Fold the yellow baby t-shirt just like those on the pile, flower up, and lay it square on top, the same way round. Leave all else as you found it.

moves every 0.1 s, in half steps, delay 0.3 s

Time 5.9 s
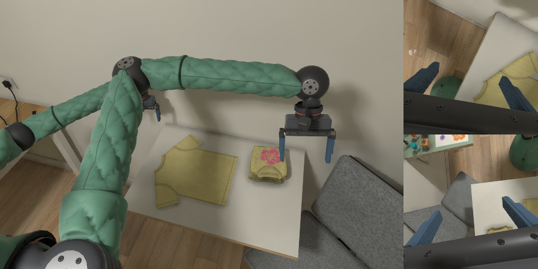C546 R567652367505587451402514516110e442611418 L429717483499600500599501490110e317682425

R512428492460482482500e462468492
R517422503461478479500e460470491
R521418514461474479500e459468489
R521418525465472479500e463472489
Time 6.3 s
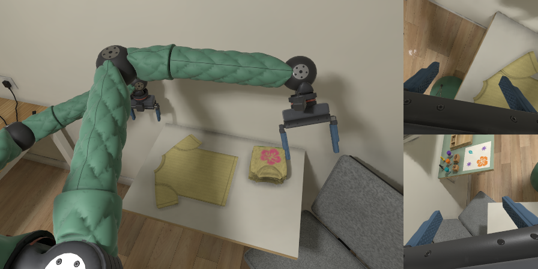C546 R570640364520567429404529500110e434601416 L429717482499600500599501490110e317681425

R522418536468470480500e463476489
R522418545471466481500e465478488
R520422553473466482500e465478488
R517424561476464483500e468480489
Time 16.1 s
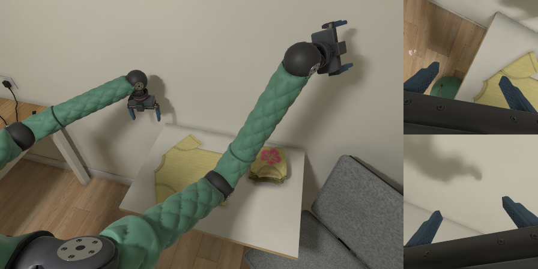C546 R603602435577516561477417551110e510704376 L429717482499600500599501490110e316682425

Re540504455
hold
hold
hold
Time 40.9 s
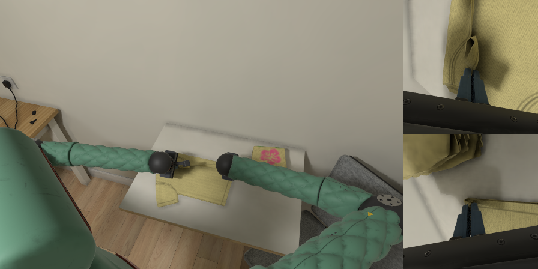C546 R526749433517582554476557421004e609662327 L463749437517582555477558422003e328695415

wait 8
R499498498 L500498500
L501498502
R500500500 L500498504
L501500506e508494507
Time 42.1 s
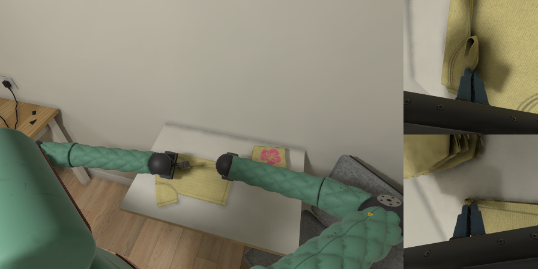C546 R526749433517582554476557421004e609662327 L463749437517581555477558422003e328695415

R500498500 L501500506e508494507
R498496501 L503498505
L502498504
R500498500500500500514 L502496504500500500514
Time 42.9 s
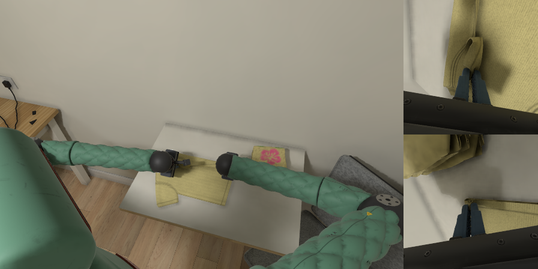C546 R526749434516582554476557421018e609662327 L463749440517582555477558422017e329694416

R500494504 L502492504
R500494504500500500506 L502492504501500502507
R502492504 L502492504
R502492504500500500506 L503494505500500500507
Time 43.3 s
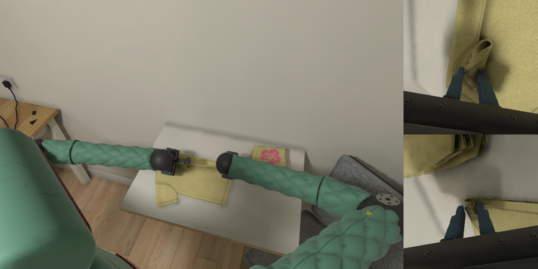C546 R526748435517582554476557421022e609662328 L464748441517582555477558421025e329693416

R502494504 L501492506
R502494504500500500506 L500492504502500499507
R502492504 L500492504
R502492504 L502492504
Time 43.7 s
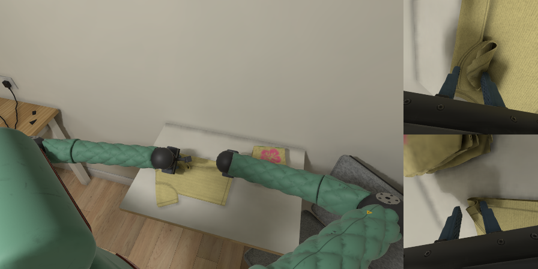C546 R526748436517582554476557421034e608661328 L464747443517582555477558421039e330693417

L502494504
hold
R499498498
hold
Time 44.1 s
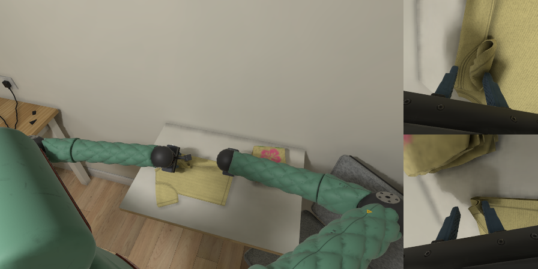C546 R527747437517582554476557421040e608661328 L465746444517581556477558422046e330692417

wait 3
R498498496488500504500 L500500496487500504500
R497500495475500508500 L502502495475500508500
R496500497470500508500 L502502495469500509500
R498502496469502509500e483482533 L502502495469500509500
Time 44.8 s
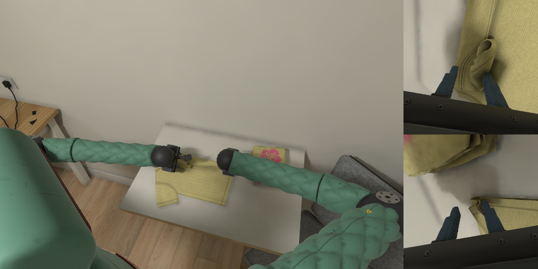C546 R527747437516584551475554419040e608660329 L465747444516584553477555420046e330692418

R498498496470502511500 L502500495469500509500
R496498497470500511500 L504500494470502511500
R498500496469500509500 L502500495470500511500
R498500496469500509500 L503502496469500509500
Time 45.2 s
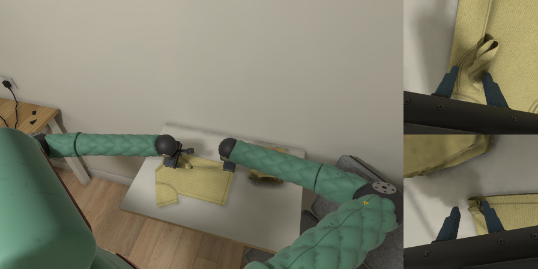C546 R526748437510595531471533410040e606656334 L465748443510594532474534410046e334690420

R496500497471500510500 L503502496469500509500
R496500497471500510500e473504536 L503500496469500509500
R499500498469500509500 L503500496469500509500
R498498496470500508500 L503500496471500510500
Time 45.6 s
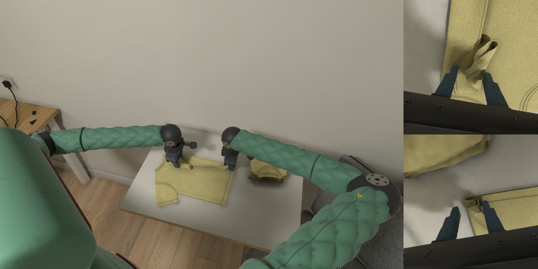C546 R526748436503600509470510405040e603655339 L466749442503599510472510405046e339690422

R497498490483500506500 L500500491483500506500
R496496487 L496498484
R496496484 L494496479e500500500
R496496482 L494496479
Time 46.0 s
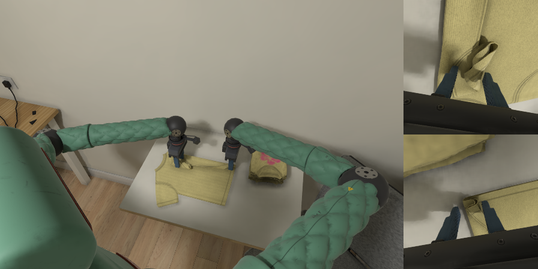C546 R525749436497599490470489405040e599655343 L466749442498599490472490405046e343690424

R496496484 L494496479
R497498486 L495498480
R497498486 L496498482
R495498485 L495498480
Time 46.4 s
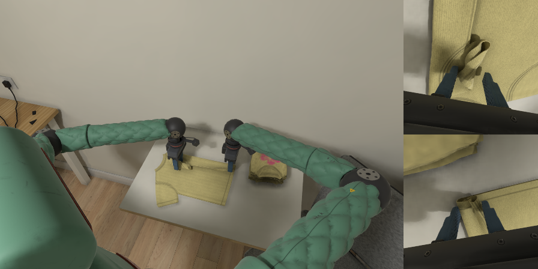C546 R524748432497599490470490405040e600655342 L465749437498599490472490405046e342690423

R494498483 L494498479
R494498483 L494498479
R496496484 L494498479
R496496484 L494496479
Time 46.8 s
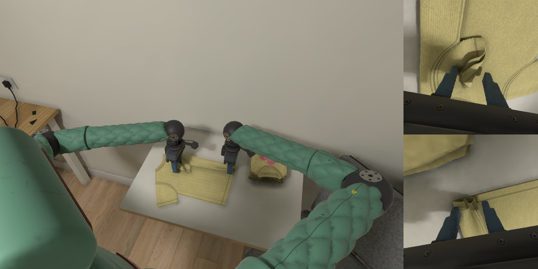C546 R523749430497599490470489405040e601656341 L464749434498599490472490405046e340691422

R495498485 L495496480
R495498485e495500507 L493498481
R496498484 L493498481
R496498484 L493498481
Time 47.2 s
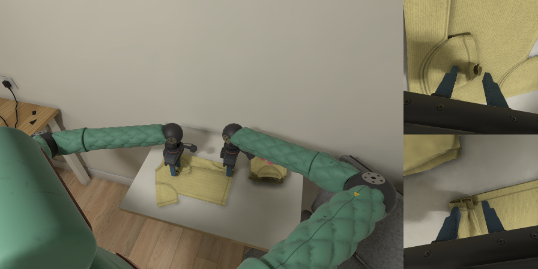C546 R522749427497599490470490405040e602656339 L462749430498599490472490405046e338691422

R496500484 L495498480
R497498486 L497498481
R497498490 L498496487
hold
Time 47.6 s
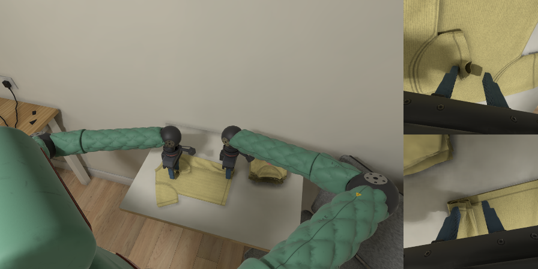C546 R521749424497599490470490405040e603655338 L461749426498599490472490405046e337692421

hold
L501498497
R501496497500500500504 L501496497
R502498499 L499488494
R505498502500500500508 L500478491
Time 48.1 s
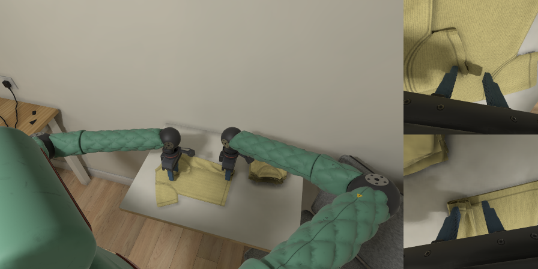C546 R521749423497599490470489405040e603655338 L461749424497599490472490405046e336692420

R504498503 L499474489
R503498501500500500504 L499474489500500500495
R501500502 L496482488502500499500
R501500502500500500504 L496492487502500499490
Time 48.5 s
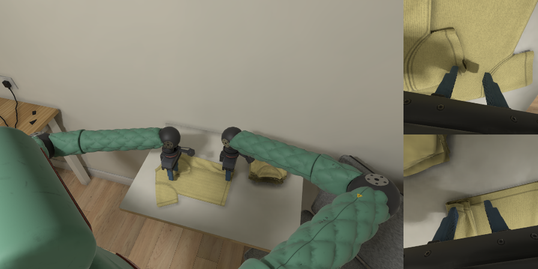C546 R522749423497599490470489405048e603655338 L461746423498599490472490405046e336691421

R502498504 L493496481502500499500
R502496504500500500505 L491496478504500500500
R499496503 L489496474
R499496503500500500504 L488496470502500499500
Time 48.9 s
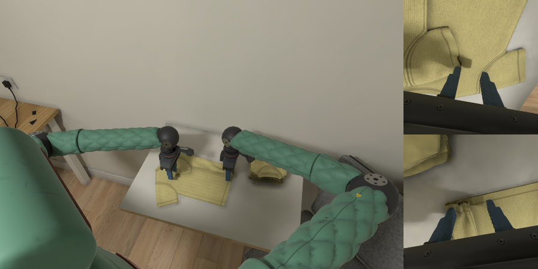C546 R522749424497599489470489405056e603655338 L460744421498600491472491404036e335690420

R502496504 L486496467502500499500
R502496504502500499504 L487496464504500498500
R504496503 L488496461
R503498501500500500504 L486496462502500499500
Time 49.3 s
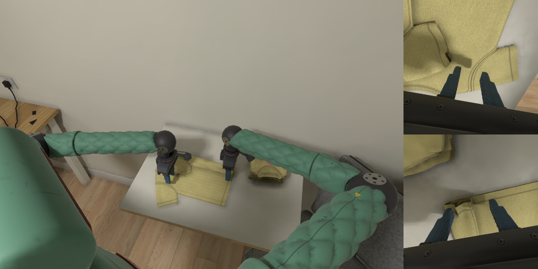C546 R522749425497599489470489405065e602655339 L457743415499600493472493404036e332691419

R503498501 L486496462503500501500e495498498
R501496502500500500504 L486496462503500501500
R502496504 L488496461504500498500
R501496502500500500505 L488496461
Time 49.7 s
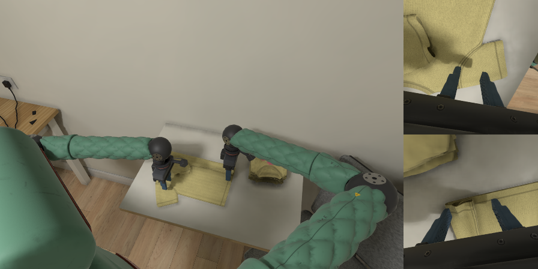C546 R523749426497599490470489405073e602655339 L454743407499600495472495404036e329691417

R501496502 L488496466502502499500
R501496502 L489496470503500501500
R501496502 L490496471503500501500
L492496475502500499500
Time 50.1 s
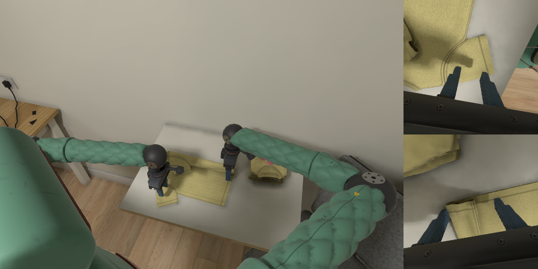C546 R523749427497599489470489405082e602655340 L451743400500600498471498404036e327692416

L495494480504500498500
L495494485
L497496490
hold
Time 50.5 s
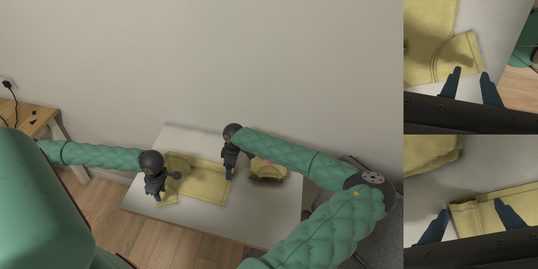C546 R523749428497599489470489405082e602655340 L450742394501600500472500404036e326692415

hold
hold
R500486496 L499498498500500500494
R500474496
R498468496 L499500498
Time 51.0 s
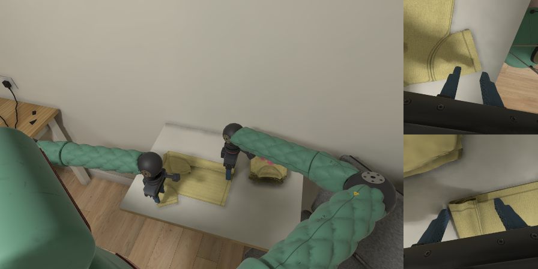C546 R523749428497599489470489405082e602655340 L449742394501600500472500404036e325692415

R498472496500500500494
R498482492502500499500 L499500498
R496490484502500499489 L499500498
R495494476502500499500 L501502497
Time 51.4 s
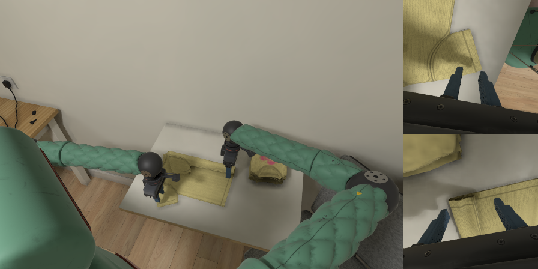C546 R523743427497599490470489405082e603653339 L449743394501600500472500404030e325692415

R493494472502500499494e503500496 L500502496
R490494467504500498500e507494492 L498500496
R488494463504500500495 L499500498
R487494460 L499500498
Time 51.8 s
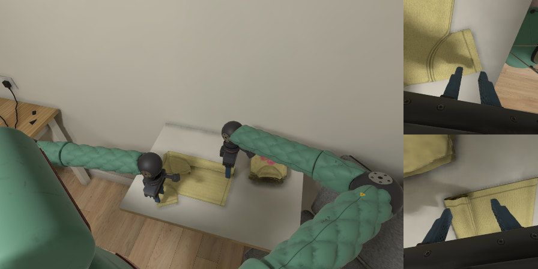C546 R522742423498600491470491405065e604652337 L449743394501600500472500404030e325693414

R488496457502500499495 L499502498
R487498455 L499502498
R487500455502498499494 L499502498
R487502455 L498502496
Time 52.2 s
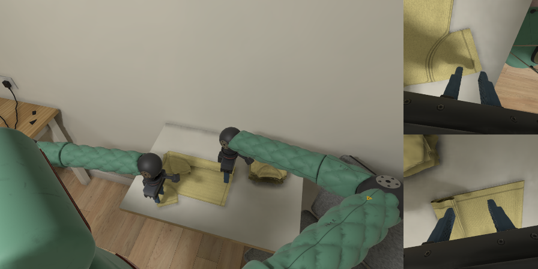C546 R519741415499600494470494405055e607651333 L449744394501600500472500404030e325693414

R488502453502500499495 L498502496
R487504455504500498500e507506488 L498502496
R486508458504500500495e505504491 L499502498
R488508461 L499502498
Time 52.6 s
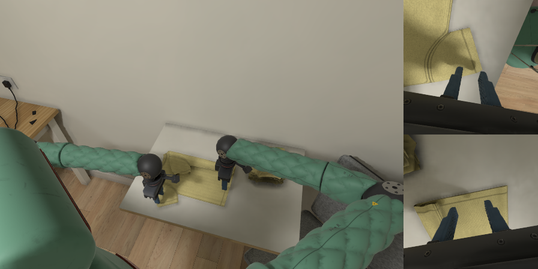C546 R516742405499600495470495405044e609652329 L448745393501600500472500404030e324693414

R490508462502500499494
R490506467 L499500498
R491506469502500499495
R492506475 L501500497
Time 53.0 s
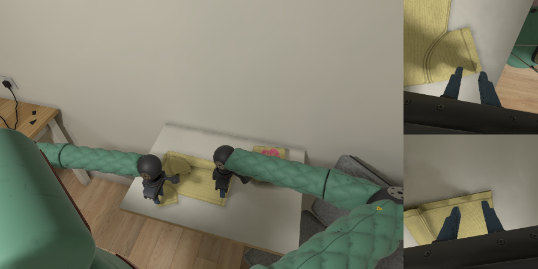C546 R514744397500600498471498404033e611653326 L448746393501600500472500404030e324694414

R495504480502500499500
R496500488502500499500
hold
hold
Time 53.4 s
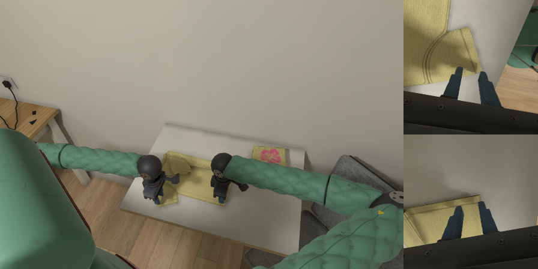C546 R512746392501600499470499404028e612655324 L448746393501600500472500404030e324694413

R499504498 L499502498
R499510498 L501510497503500501500
R500518500 L503516496
R500520500 L503518496
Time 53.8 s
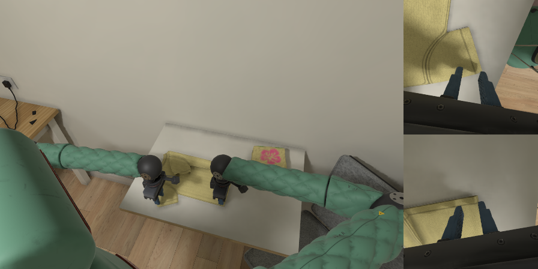C546 R512746392501600499471499404028e612655324 L448746393501600500472500404030e324694413

R499518498 L500516500
R499514498503500501500 L499514498
R499508498 L499510498
R499506498 L499506498
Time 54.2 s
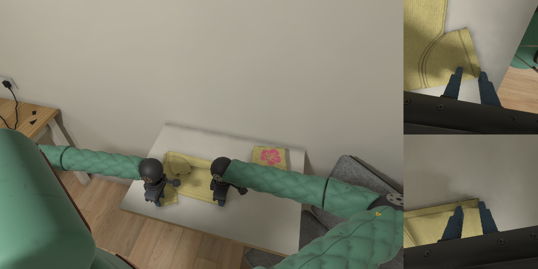C546 R512751392501600499470499404028e611657325 L449751393500600501472501404030e325696413

R499504498 L499502498
R499504498500500500496 L499504498500500500496
R500504500 L502504499
R501504502498500501492 L501504502500500500492
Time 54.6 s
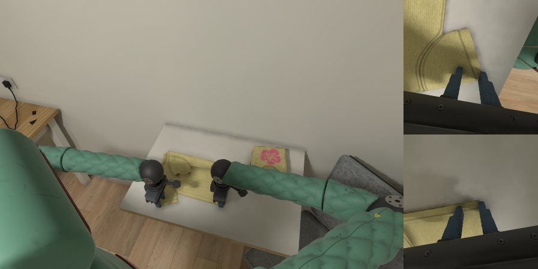C546 R512752392500600500470500404028e611658324 L449752393500600501472501404030e324696412

R499504503 L502504504
R499504503500500500497 L501504502500498500497
R501504502 L501504502
R501502502500500500497 L500504504500500500495
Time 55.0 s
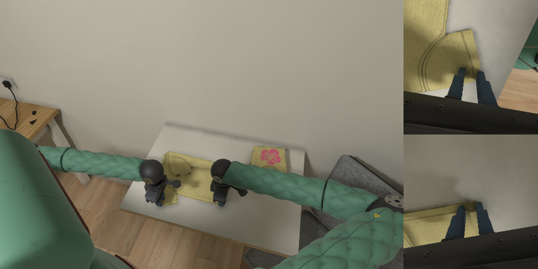C546 R512752392500600500470500404020e611658325 L449752394501600501471501404022e325696412

hold
R501502502498500501496 L499504503501500502497
R501504502 L500504504
R501504502500500500497 L500504504502500499497
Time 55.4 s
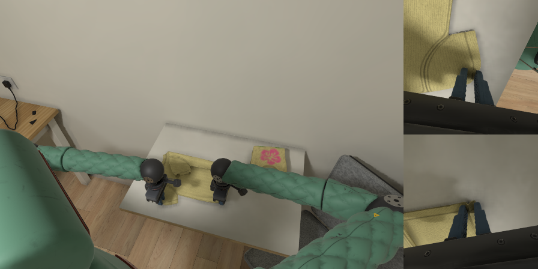C546 R512752393501600500471500404014e611658325 L449752394501600500472501404014e325696412

R502504504 L500506504
R502504504500500500497 L500506504500500500497
R502504504 L502504504
L502506504
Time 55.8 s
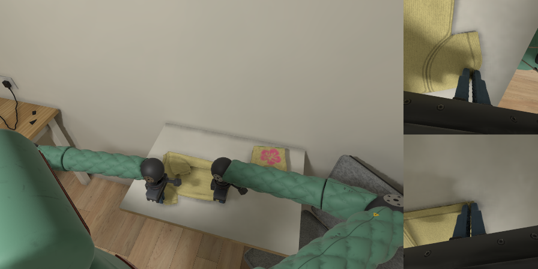C546 R512752394501600500471500404004e611658325 L449752395501600501472501404007e325696412

R501504502
hold
hold
hold
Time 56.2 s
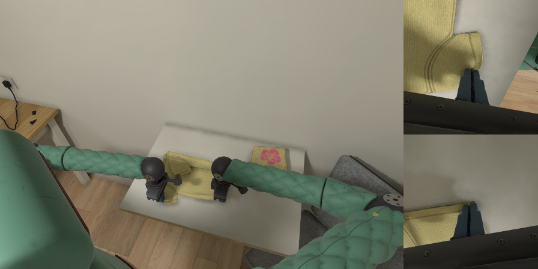C546 R513752395500600500471500404002e611658325 L450752396501600501472501404003e325696413

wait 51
R502498499e496496506 L498492501
R502492499498500501500 L499480503498500501500
R500488500496500502500 L502474504496500502500
R499488498496500502500 L502474504496500502500
R499486498496500500500 L503472505496500502500
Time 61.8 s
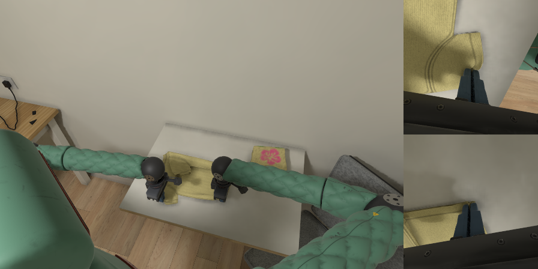C546 R513752395500600500471500404002e611657326 L449751396501600500472501404003e325695413

R500488500496500500500 L504472509496500502500
R501488502496500502500 L504474513496500502500
R503490501495500503500 L504476513496500502500
R502490504 L505474515494500501500
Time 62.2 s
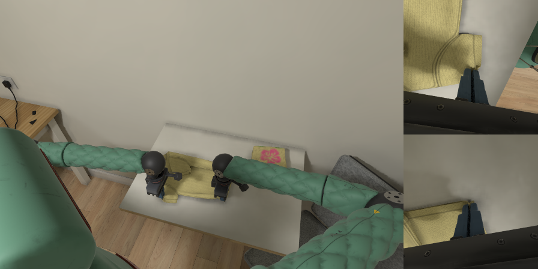C546 R513750395500600496471496404002e610656326 L450746398499600497472497404003e326693415

R500488504496500500500 L506474517494500501500
R502488504494500501500 L507474519496500502500
R502488504495500503500 L507476519496500502500
R502488504495500503500 L508476521495500503500
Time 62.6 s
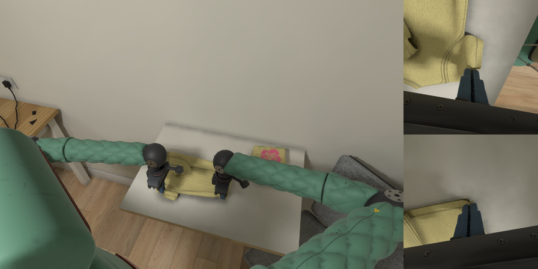C546 R513748396498600493471493405002e610655327 L451741402498600493472493404003e327691417

R502490504494500501500 L511478522495500503500e517486516
R503490505494500501500 L512480523494500501500
R504492507495500503500 L510480529494500501500
R501492506495500503500 L508484530
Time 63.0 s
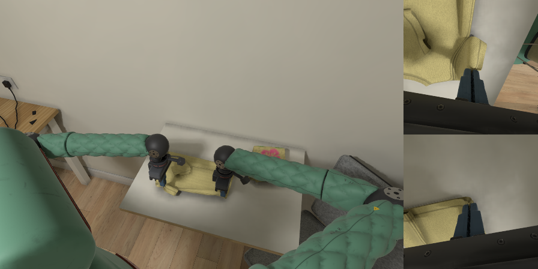C546 R514746397497599489471488405002e610654328 L453736406497599490472489405003e330688419

R503492505495500503500 L511486530496500502500
R504492507496500500500 L511488530495500503500
R504494507496500500500 L511490530495500503500
R502496508494500501500 L509496531494500501500
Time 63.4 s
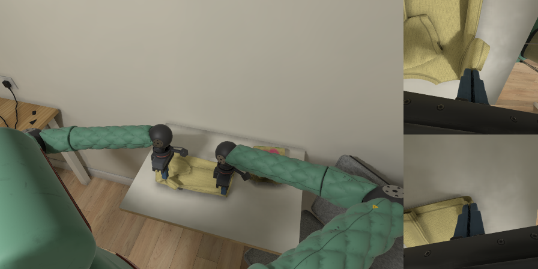C546 R514744399496599484471484406002e609654329 L455732413496599486472486405003e332686422

R502498508495500503500 L509500531494500501500
R501498506495500503500 L510502533495500503500
R503498505495500503500 L512502534496500502500
R503500505494500501500 L511504530496500502500
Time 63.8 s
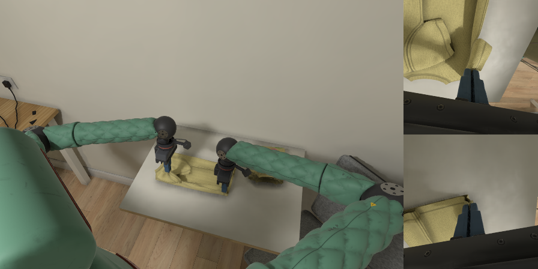C546 R515744401495598480471480406002e608654331 L457731420495598481472480406003e335685423

R503500505494500501500 L510506529495498503500
R503500505495500503500 L509508527494500501500
R503502505495500503500 L508510525496500500500
R502502504494500501500e488504517 L506512526496500502500
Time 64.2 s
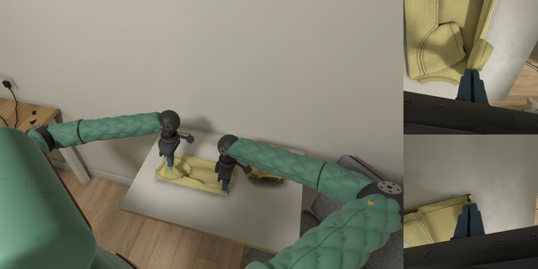C546 R515744403493597476471475407002e607654333 L460733427493597477473476407003e339685424

R502502504496500500500e488502517 L507514523496500502500
R503504505496500502500 L507514519496500502500
R502506504495500503500 L506516517496500502500
R501504502 L505518515496500502500
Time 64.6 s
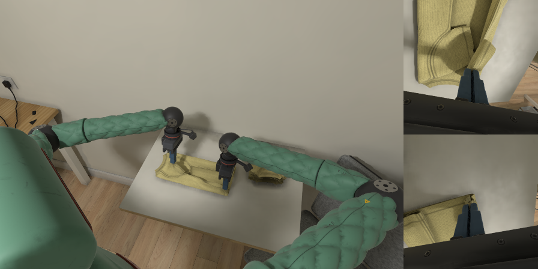C546 R516745404492596472472471409002e606654334 L461736434492596473473472408003e342686425

R501504502496500500500 L506518513496500500500
R501504502496500500500 L504516509496500500500
R498504501495500503500 L502516508496500502500
R498502501 L502516508496500502500
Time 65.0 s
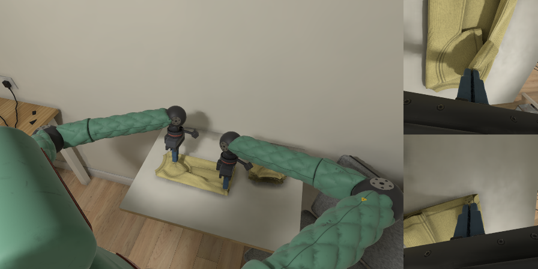C546 R516746406491595469472468409002e605656335 L463740438491595470473469409003e345688425

R500504500496500502500 L503516505496500502500
R500504500496500500500 L502516504496500502500
R500502500496500500500 L499514503
hold
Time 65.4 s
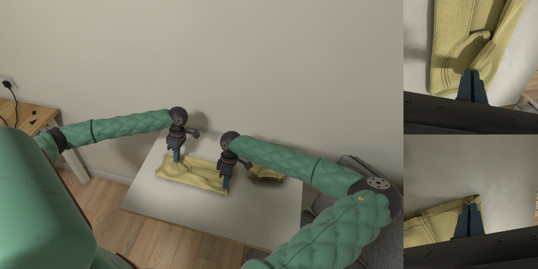C546 R516748406490594466473465411002e604657336 L463744440490594467473465410003e347689425

R501498497 L500500500
L500498500500500500500
hold
R499498498
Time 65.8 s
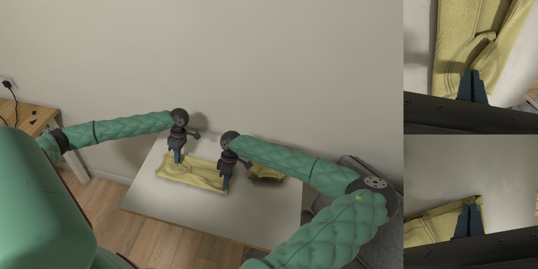C546 R516748407490593464473462411002e603657337 L463747441489593465474464411003e348690425

hold
hold
R499498498
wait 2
R500496500
R501496502
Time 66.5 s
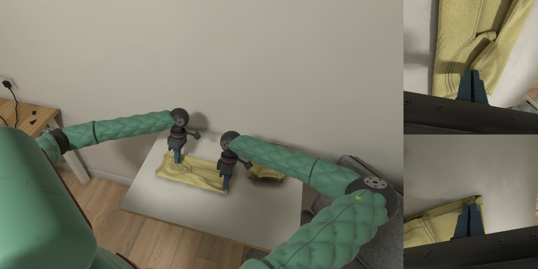C546 R516749407490593464473462411002e603658337 L463747441489593465474464411003e348690425

R503496505
R503496505
R503496505
R502496504502500499515 L501496497502500499506
R503496505510500497507 L503498501507500496500
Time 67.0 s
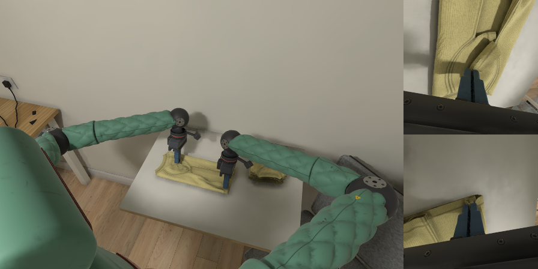C546 R517748408490593464473462412002e603658338 L463747441489593465474464411003e348690425

R503496505518500496511 L503498505515500495509
R503498505521500494500 L503498505521500494500
R503498505521500494505e504494496 L503498505523500493505
R504498507521500494500 L503498505521500494500
